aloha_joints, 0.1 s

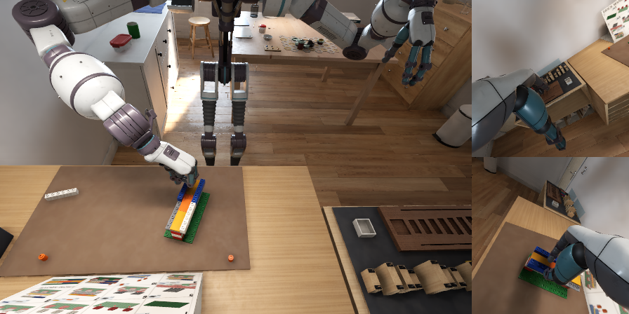R joints 92 50 -94 95 101 -44 -35, 698 -156 132, 0 0 -100, 33 94 0, 8, tips 21 38 154, 24 78 155, 9 56 87. L joints 9 60 45 127 71 -100 14, 454 545 412, 0 0 -100, -100 0 0, 119, tips 21 13 152, 30 -130 154, 6 -130 154. Torso joints 530. Base. Camera 1140 -51 748, -66 9 -74, 6 100 6
[0.150, 1.039, 0.781, 2.217, 1.237, -1.751, 0.240, 1.00, 0.021, 0.013, 0.152, 0.030, -0.130, 0.154, 0.006, -0.130, 0.154, 1.606, 0.877, -1.642, 1.657, 1.764, -0.774, -0.615, 0.07, 0.021, 0.038, 0.154, 0.024, 0.078, 0.155, 0.009, 0.056, 0.087, 0.530, 0.000, 0.000, 0.000]

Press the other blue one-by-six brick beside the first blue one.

[0.150, 1.039, 0.782, 2.217, 1.237, -1.751, 0.240, 1.00, 0.021, 0.013, 0.152, 0.030, -0.130, 0.154, 0.006, -0.130, 0.154, 1.606, 0.876, -1.642, 1.658, 1.763, -0.774, -0.613, 0.06, 0.021, 0.040, 0.154, 0.024, 0.076, 0.155, 0.008, 0.055, 0.091, 0.530, 0.000, 0.000, 0.000]
